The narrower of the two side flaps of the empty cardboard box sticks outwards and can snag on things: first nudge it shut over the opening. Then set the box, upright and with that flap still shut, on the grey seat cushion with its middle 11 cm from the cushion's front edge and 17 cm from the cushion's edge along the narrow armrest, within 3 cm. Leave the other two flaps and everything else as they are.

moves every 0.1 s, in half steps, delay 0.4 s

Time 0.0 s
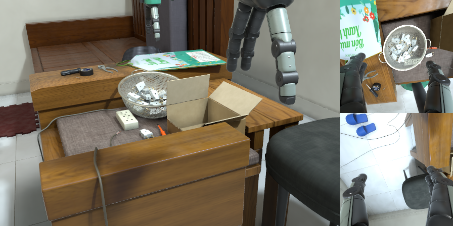C522 R532530363500600500481500598126t500425646i512574647m488574647e480423368 L487542545499600500518500402126t500575645i512426647m488426647e446427527

hold
R503508515501502498500t500506500i500494500m500494500
R508520539504502495500t500512500i500489500m500489500
R511530564508504493500t500511500i500489500m500489500
R511538584509506492500t500509499i500490499m500490499
R512544593510506490500t500507500i500489500m500489500
R513546598511508488500t500506500i500489500m500489500
R516546601511508486500t500506500i500488500m500488500
R514546604510506487500t500506500i500489500m500489500
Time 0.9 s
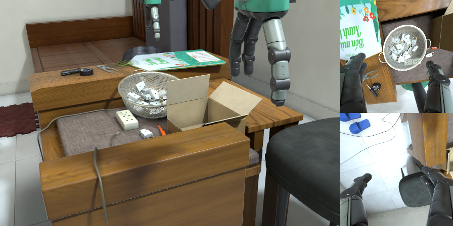C522 R534536376504600504484497599106t500438646i512560647m488560647e481427374 L487542545499600500518500402126t500575645i512426647m488426647e446427527

R516544601511506488500t500507500i500489500m500489500
R514544601511508488500t500508500i500488500m500488500
R516544598511508486500t500509500i500488500m500488500
R514544597511506486500t500509500i500490500m500490500
R516544595513506487500t500509500i500495500m500495500
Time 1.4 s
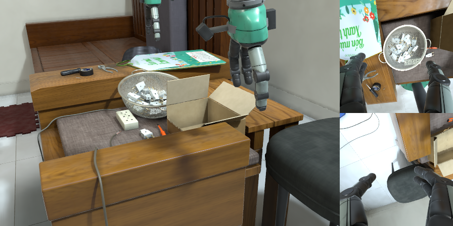C522 R538547401513598512490490599082t500447646i512545647m488545647e482434386 L487542545499600500518500402126t500575645i512426647m488426647e446427527

R516544595511508488500t500509500i500497500m500497500
R518542595510508487500t500504500
R519540597511506486500t500509498i500491498m500491498
R513538585510506487500t500503500i500499500m500499500
R509532564507506490500t500505500i500501500m500501500
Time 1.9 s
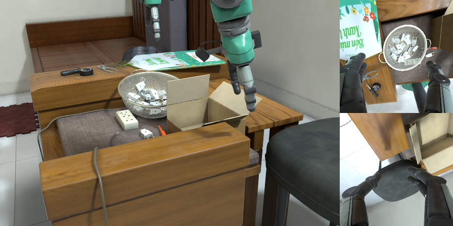C522 R542561430524595521496480598053t500461646i512531647m488531647e482449406 L487542545499600500518500402126t500575645i512426647m488426647e446427527

R507518540
hold
R500500503502500497500
hold
hold
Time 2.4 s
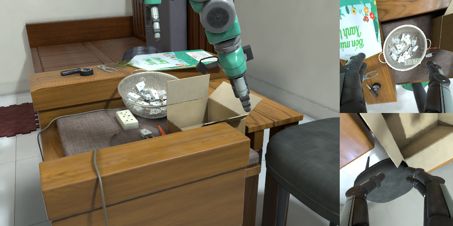C522 R546569449533591525499474597044t500468645i512529646m488529646e480460420 L487542545499600500518500402126t500575645i512426647m488426647e446427527

R500504500
R500522500
R502542501
R501552506
R499550512
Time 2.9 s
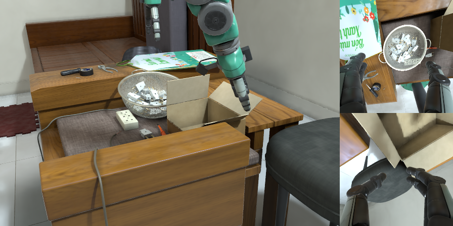C522 R546570450534590526498473596044t500469645i512530646m488530646e480460420 L487542545499600500518500402126t500575645i512426647m488426647e446427527

R494530521
R487510527500502500500
R483494532
R486486532
R486482532
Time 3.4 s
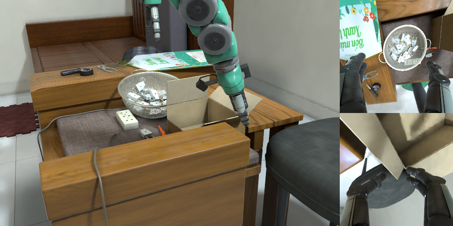C522 R546581452534590526498473596044t500469645i512530646m488530646e481470422 L487542545499600500518500402126t500575645i512426647m488426647e446427527

R487482533
R485488536e484492528
R482498537
R483510532
R487518527
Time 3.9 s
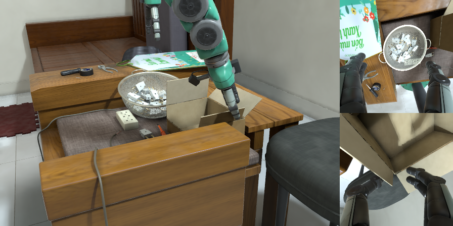C522 R542578460534590526499473596044t500469646i512530646m488530646e478468428 L487542545499600500518500402126t500575645i512426647m488426647e446427527

R490522520
R492520511502502501500
R487502507505514506500
R481486508509526512500
R480480507510534513500
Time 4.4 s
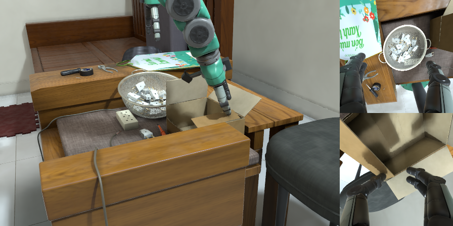C522 R537581469534590526499473596044t500469646i512530646m488530646e474470436 L487542545499600500518500402126t500575645i512426647m488426647e446427527

R475480503509534514500
R472486501509534514500
R468492499509534514500
R465500493509534514500e479490504
R463504492509534514500
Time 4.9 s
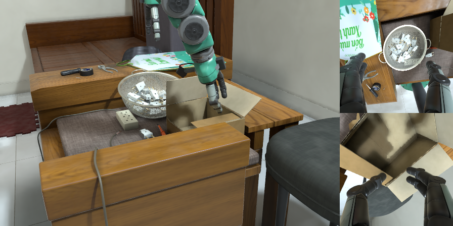C522 R533578470532592525520468592043t500469645i512530646m488530646e472468438 L487542545499600500518500402126t500575645i512426647m488426647e446427527

R462508494507534513500
R460512492507534513500
R463512492509534514500
R463510492509534514500
R462510494509532514500
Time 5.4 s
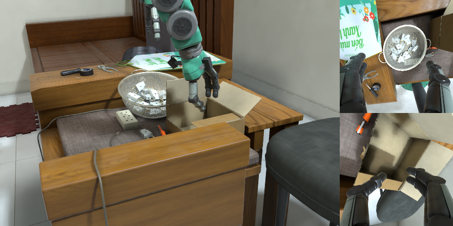C522 R524577469528593524553465577043t500469645i512530646m488530646e467463438 L487542545499600500518500402126t500575645i512426647m488426647e446427527

R462510494509532514500
R462510494509534514500
R468510493507530513500
R482506494504518508500
hold
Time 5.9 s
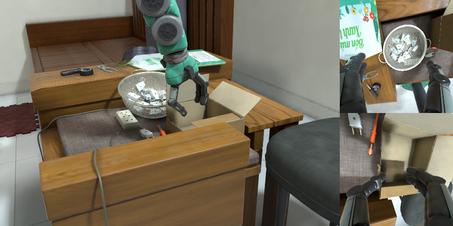C522 R513580467523594524578467553043t500469645i512530646m488530646e464462437 L487542545499600500518500402126t500575645i512426647m488426647e446427527

hold
R500502500500500500500
hold
hold
R497522500t500503500i500497500m500497500
R497544500t500505500i500495500m500495500
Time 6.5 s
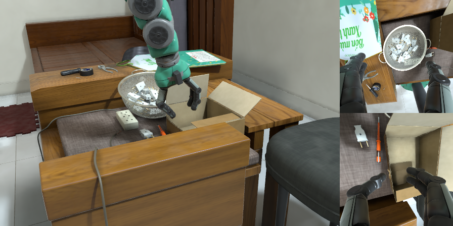C522 R508582466521595524588471537043t500469645i512530646m488530646e462462435 L487542545499600500518500402126t500575645i512426647m488426647e446427527

R497554500498500499500t500505500
R500554500t500501500i500499500m500499500
R498554499498500499500t500507498i500495499m500495499
R499548502t500502500i500498500m500498500
R498540503t500504499i500497499m500497499
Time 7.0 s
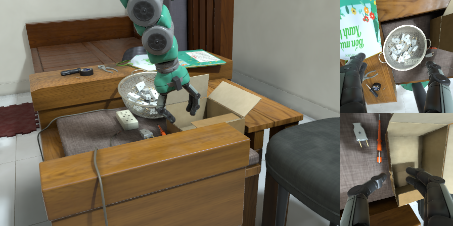C522 R507587466520595524589472537039t500472645i512527646m488527646e462467437 L487542545499600500518500402126t500575645i512426647m488426647e446427527

R498534499t500509497i500493498m500493498
R500518500t500498501i500500501m500500501
Ri500502501m500502501
Rt500494502
hold
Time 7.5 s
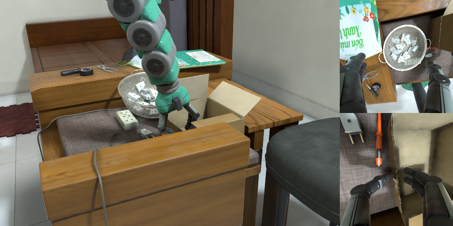C522 R507602466521595523588472537028t500478644i512522646m488523646e461481442 L487542545499600500518500402126t500575645i512426647m488426647e446427527

Rt500503500i500498500m500498500
Rt500505500i500496500m500496500
Rt500505500i500496500m500496500
Rt500505500i500496500m500496500
Rt500505500i500496500m500496500
Rt500505500i500496500m500496500
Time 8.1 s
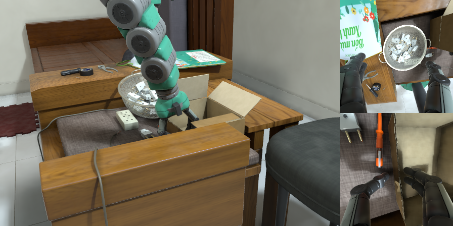C522 R507603466521595523588471537029t500476645i512523646m488523646e461482442 L487542545499600500518500402126t500575645i512426647m488426647e446427527

Rt500505500i500496500m500496500
Rt500505500i500496500m500496500
Rt500505500i500496500m500496500
Rt500505500i500495500m500495500
Rt500505500i500495500m500495500
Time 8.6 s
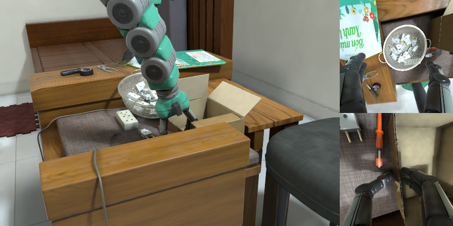C522 R507603466521595523588471537015t500485645i512517646m488517646e461482442 L487542545499600500518500402126t500575645i512426647m488426647e446427527

Rt500505500i500495500m500495500
R500498500t500500499i500498500m500498500
R497488498t500512494i500491496m500491496
R495474496t500523486i500482491m500482491
R494462498t500531479i500476486m500476486
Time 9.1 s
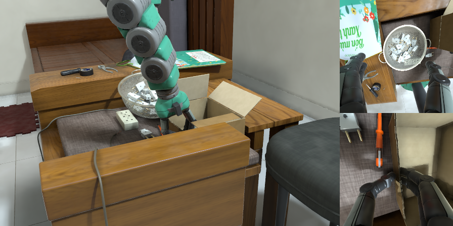C522 R507603466521595523588471537001t500492646i512510647m488510647e461482442 L487542545499600500518500402126t500575645i512426647m488426647e446427527

R492460497t500529480
R491462496t500528481i500475486e497462488
R494466498m500476487
R496482499
hold
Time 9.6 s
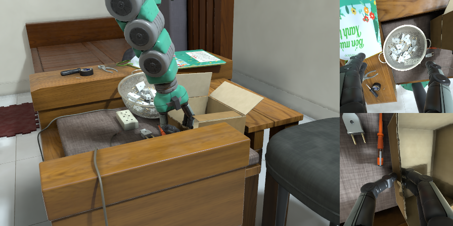C522 R506598466521595523588471537000t500495644i512509646m488509646e462476440 L487542545499600500518500402126t500575645i512426647m488426647e446427527

hold
R500500500
R497500498
R476500489
R453502479501500498500
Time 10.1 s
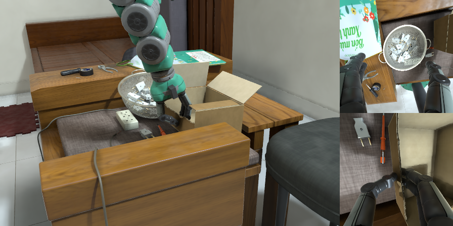C522 R505591465521595523588471537000t500495644i512509646m488509646e461469438 L487542545499600500518500402126t500575645i512426647m488426647e446427527

R431500468
R419498458
R407500454
R402500453500498500500
R403500456e501498430
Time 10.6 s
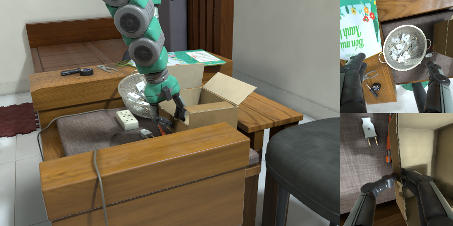C522 R498591462522595523588470537000t500495644i512509646m488509646e459467431 L487542545499600500518500402126t500575645i512426647m488426647e446427527

R402498463500500500500t500527483m500475486e502502444
R402500473500500500500e497508465
R401504482 L500500500
R401506485
R407508487500500500500
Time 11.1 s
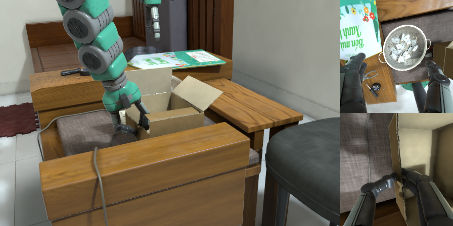C522 R475591451523594524588469537000t500495644i512509646m488509646e456465415 L487542545499600500518500402126t500575645i512426647m488426647e446427527

R423516492
R446524494e485536506
R468532496e493532522
R480536497
R491536498
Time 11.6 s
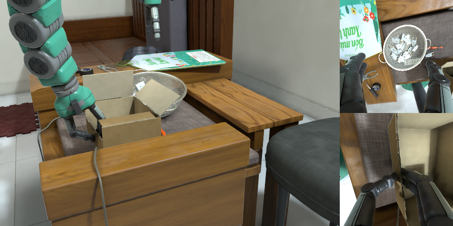C522 R448592445524594524587468537000t500495644i512509646m488509646e452471406 L487542545499600500518500402126t500575645i512426647m488426647e446427527

R498530499e495524519
R497518500t500526484i500474485
hold
hold
hold
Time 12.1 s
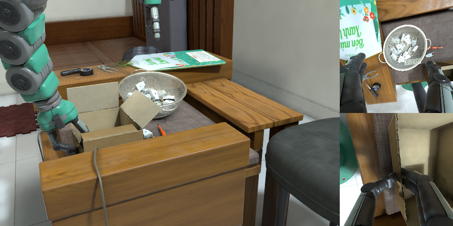C522 R439600444523594524587469537000t500495644i512509646m488509646e449480409 L487542545499600500518500402126t500575645i512426647m488426647e446427527

hold
hold
Rt500514493i500486494m500487494
Rt500500499i500499500m500499500
Rt500499500i500501500m500501500
Rt500499500i500501500m500501500
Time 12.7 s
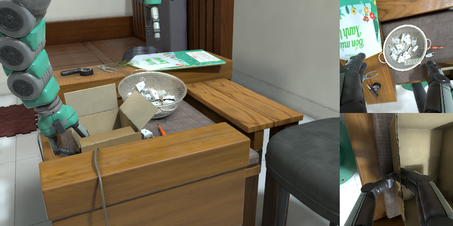C522 R439603444524594524587469537000t500495644i512509646m488508646e449481412 L487542545499600500518500402126t500575645i512426647m488426647e446427527

Rt500499499i500502499m500502499
Rt500498499i500502499m500502499
Rt500489500i500509499m500509499
Rt500482501i500513500m500514500
Rt500483502i500513501m500513501
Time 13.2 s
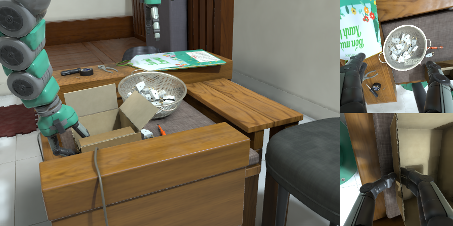C522 R439602444524594524587469537001t500493644i512511647m488511647e449481412 L487542545499600500518500402126t500575645i512426647m488426647e446427527

hold
Ri500504500
hold
R500490500
R499468502
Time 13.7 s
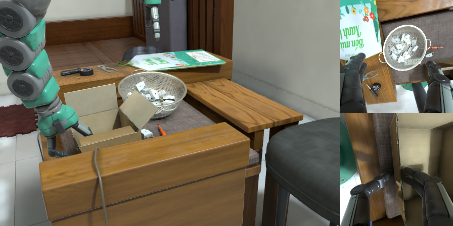C522 R439603444524594524587469537032t500475645i512524647m488524646e449482412 L487542545499600500518500402126t500575645i512426647m488426647e446427527

R499444502500500503500
R500424500498500506500
R502414497494500511500
R501408498492500517500
R501414498491500518500
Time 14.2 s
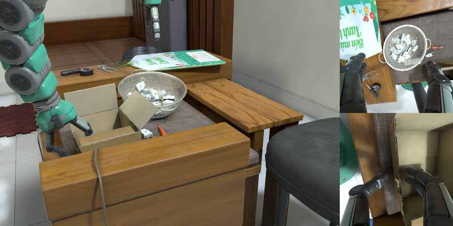C522 R438598444523594524588469537037t500473646i512526646m488526647e449479411 L487542545499600500518500402126t500575645i512426647m488426647e446427527

R502426501493500515500
R502450501496500512500
R500478500
R500494500
R502498501
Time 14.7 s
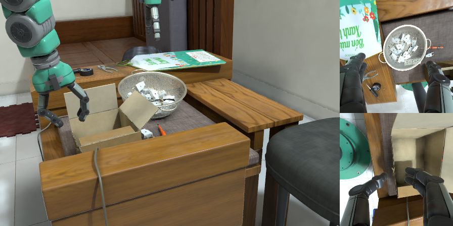C522 R438575444512597519590481539037t500473646i512527646m488526647e451452415 L487542545499600500518500402126t500575645i512426647m488426647e446427527

hold
hold
R500500500
hold
hold
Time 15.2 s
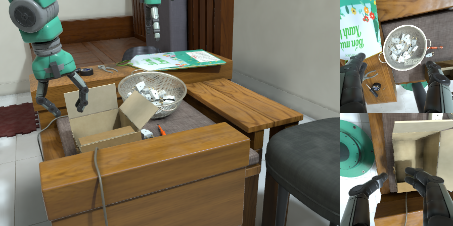C522 R437570444508598518591486539037t500473646i512527646m488526647e450443418 L487542545499600500518500402126t500575645i512426647m488426647e446427527

hold
hold
hold
hold
hold
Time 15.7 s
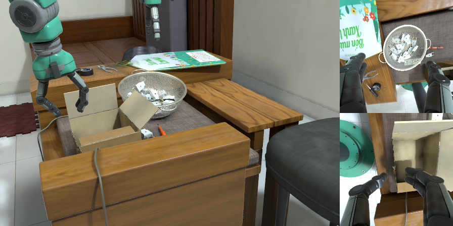C522 R437570444508598517591486539037t500473646i512527646m488526647e450443418 L487542545499600500518500402126t500575645i512426647m488426647e446427527

hold
hold
hold
hold
hold
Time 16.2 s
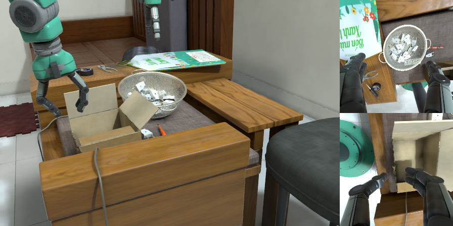C522 R437570444508598518591486539037t500473646i512527646m488526647e450443418 L487542545499600500518500402126t500575645i512426647m488426647e446427527

done
